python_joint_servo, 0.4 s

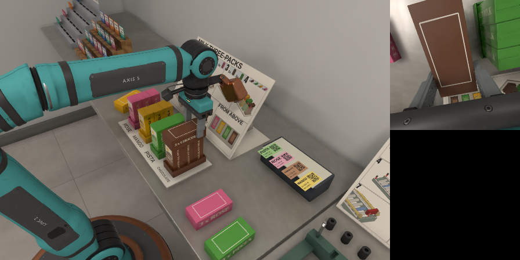R joints 0 -21 116 0 88 -1, 434 1 149, -5 -1 -100, -2 100 0, 55. Base. Camera 80 -555 694, 42 64 -64, 84 -54 0
arm.servo_j([-0.005, -0.358, 2.021, -0.005, 1.530, -0.015])
arm.gripper.move(0.055)
base.move(0.000, 0.000, 0.000)

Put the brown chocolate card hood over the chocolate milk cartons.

arm.servo_j([-0.005, -0.359, 2.046, -0.005, 1.505, -0.015])
arm.gripper.move(0.052)
